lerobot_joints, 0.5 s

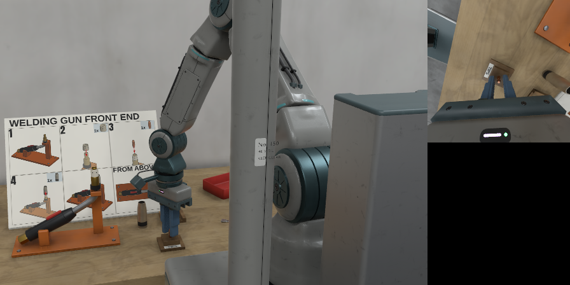R joints -5 42 20 117 -31 26 -73, 476 157 841, 0 0 -100, 86 51 0, 18. Torso joints 555. Base. Camera -571 330 1373, 93 -25 -28, -26 -97 1
{"j1.pos": -4.5, "j2.pos": 41.8, "j3.pos": 19.7, "j4.pos": 117.1, "j5.pos": -31.0, "j6.pos": 26.1, "j7.pos": -73.0, "grip.pos": 17, "t1.pos": 555.0, "forward.pos": 0.0, "left.pos": 0.0, "turn_left.pos": 0.0}

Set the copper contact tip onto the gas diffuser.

{"j1.pos": -5.2, "j2.pos": 42.9, "j3.pos": 18.9, "j4.pos": 116.9, "j5.pos": -31.6, "j6.pos": 25.1, "j7.pos": -72.4, "grip.pos": 17, "t1.pos": 555.0, "forward.pos": 0.0, "left.pos": 0.0, "turn_left.pos": 0.0}
